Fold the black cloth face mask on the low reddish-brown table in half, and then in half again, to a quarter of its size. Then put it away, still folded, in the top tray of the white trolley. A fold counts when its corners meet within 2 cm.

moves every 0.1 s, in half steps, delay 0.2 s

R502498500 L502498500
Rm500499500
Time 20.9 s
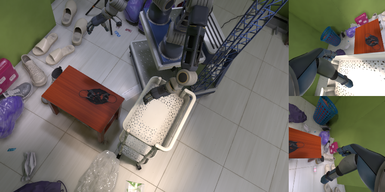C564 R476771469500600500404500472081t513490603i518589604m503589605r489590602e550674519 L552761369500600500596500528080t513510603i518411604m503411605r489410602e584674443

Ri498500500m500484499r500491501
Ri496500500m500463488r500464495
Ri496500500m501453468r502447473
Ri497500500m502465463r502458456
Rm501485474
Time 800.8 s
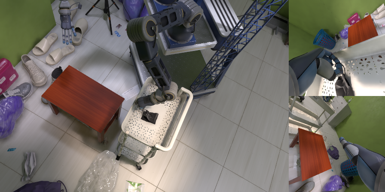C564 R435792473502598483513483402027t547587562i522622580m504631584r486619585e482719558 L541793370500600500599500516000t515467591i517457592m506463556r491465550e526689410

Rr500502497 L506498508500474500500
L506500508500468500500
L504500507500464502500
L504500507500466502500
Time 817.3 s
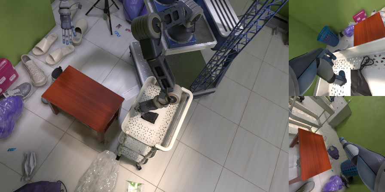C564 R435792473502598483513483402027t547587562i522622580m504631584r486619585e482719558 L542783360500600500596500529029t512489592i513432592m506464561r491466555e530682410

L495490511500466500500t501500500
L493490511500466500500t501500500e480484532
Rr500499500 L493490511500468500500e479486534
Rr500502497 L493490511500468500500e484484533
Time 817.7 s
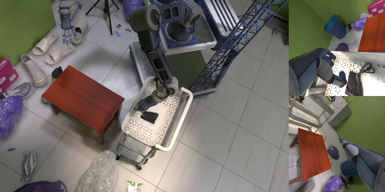C564 R435792473502598483513483402027t547587562i522622580m504631584r486619585e482719558 L540782363500600500585500553030t513490591i513431591m506464562r491466556e527678416

L493490511500466500500e486482534
L493490513500466500500e485484536
L495490511500466500500e485484537
L495490511500468500500
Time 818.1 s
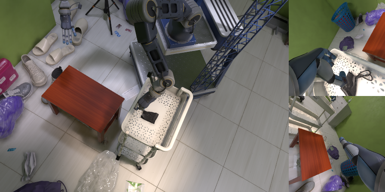C564 R435792473502598483513483402027t547587562i522622580m504631584r486619586e482719558 L538780365500600500569500573030t513490591i513431591m506464562r491466556e523674424

L496492509500474500500
L496494507500482500500
L499496504500490500500
hold
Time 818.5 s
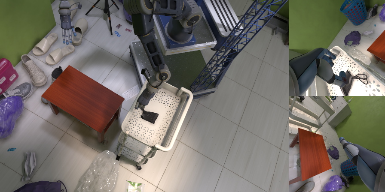C564 R435792473502598483513483402027t547587562i522622580m504631584r486619585e482719558 L537778367500600500552500585030t513490591i513431591m506464562r491466556e521671430

hold
hold
hold
L502498499
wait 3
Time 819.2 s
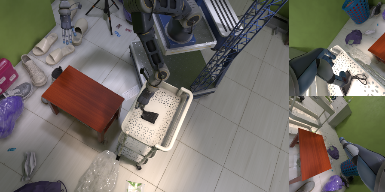C564 R435792473502598483513483402027t547587562i522622580m504631584r486619585e482719558 L537778367500600500551500586030t513490591i513431591m506464562r491466556e521671430

L492482500500506500500t500505506i500491510
L482462500498510500500t500511512i500481513
L473444500498514500500t499518511i500485510e521454526
L467436502500520500500t500515506e526448529
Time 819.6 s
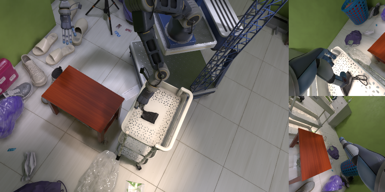C564 R435792473502598483513483402027t547587562i522622580m504631584r486619585e482719558 L535774367500600500555500584040t513495598i512420602m506464562r491466556e523667432

L455436506500524500500i500498500
L446442512500526500500t500503499
Rr500499500 L429452520500530500500t500501500
Rr499502497 L420462526500534500500e509478531
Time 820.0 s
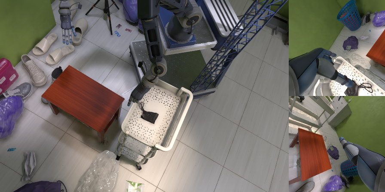C564 R435792473502598483513483402027t547587562i522622580m504631584r486619585e482719558 L525761368500600499568500573059t513510603i512413604m506464562r491466556e529656439

L413468528500536500500e501488529
L412470530500534500500e498492524
L412470530502534500500e495494519
Rr500503496 L415470529502534500500e494500517
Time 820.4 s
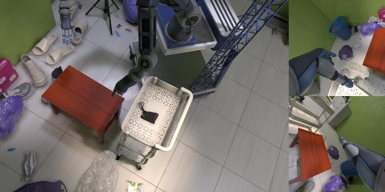C564 R435792473502598483513483402027t547587562i522622580m504631584r485619586e482719558 L507754374501600499585500553059t513510603i512413604m506464562r491466556e530652445

L432476525500528500500
L453482517500520500500
L475490508
hold
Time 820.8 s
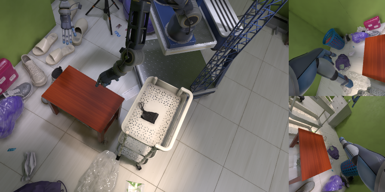C564 R435792473502598483513483402027t547587562i522622580m504631584r485619585e482719558 L491749379501600500594499534059t513510603i512413604m506464562r491466556e529652448

L502498500500500502500
L502498500
hold
hold
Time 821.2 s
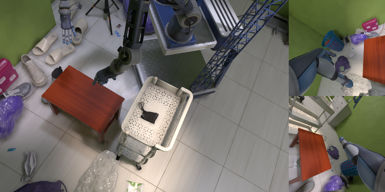C564 R435792473502598483513483402027t547587562i522622580m504631584r485619585e482719558 L490749380500600500594500533059t513510603i512413604m506464562r491466556e529653448

hold
Rr500499500
Rr500502497
hold
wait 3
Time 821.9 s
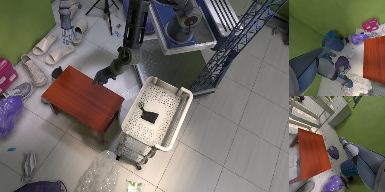C564 R435792473502598483513483402027t547587562i522622580m504631584r486619585e482719558 L490749380500600500594500533059t513510603i512413604m506464562r491466556e529653448

hold
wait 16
Rr500499500
Rr500502497
hold
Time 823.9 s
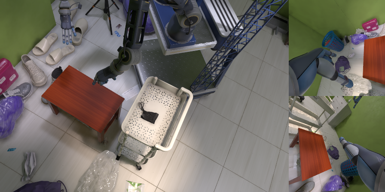C564 R435792473502598483513483402027t547587562i522622580m504631584r486619585e482719558 L490749380500600500594500533059t513510603i512413604m506464562r491466556e529653448

done
